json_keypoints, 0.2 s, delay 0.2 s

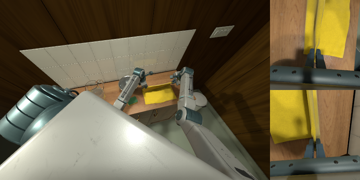R 770 10 918, 24 23 -94, 68 65 33, 6. L 590 212 911, 23 -25 -94, -72 -69 0, 5. Camera 116 39 1594, 48 29 -83, 52 -85 0
{"right": {"points": [741.1, -17.9, 1031.7, 761.1, 1.2, 914.2, 778.5, 18.0, 922.7]}, "left": {"points": [561.8, 241.8, 1024.0, 580.7, 203.7, 911.1, 598.5, 220.8, 911.0]}}

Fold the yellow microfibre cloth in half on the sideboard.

{"right": {"points": [720.0, -41.6, 991.4, 726.7, -35.7, 871.1, 744.3, -18.8, 875.4]}, "left": {"points": [531.6, 205.2, 982.7, 548.6, 169.3, 868.8, 566.3, 186.2, 868.7]}}
